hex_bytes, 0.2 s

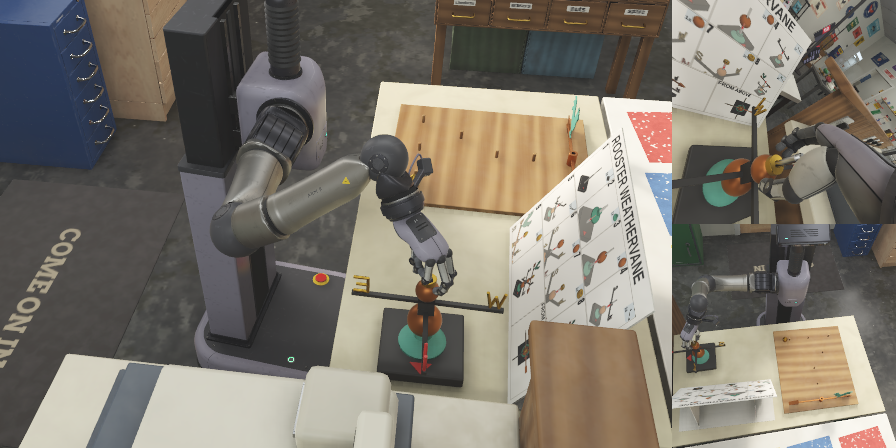R 136 821 775, 1 100 -1, 62 -1 -79, 38, tips 12 14 105, 20 64 105, 5 64 105, -8 34 55. Base. Camera 1799, -1 67 74, 100 1 0

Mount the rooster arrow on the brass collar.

7B57FC764800800800877800800800800800800800800800800800800800800800
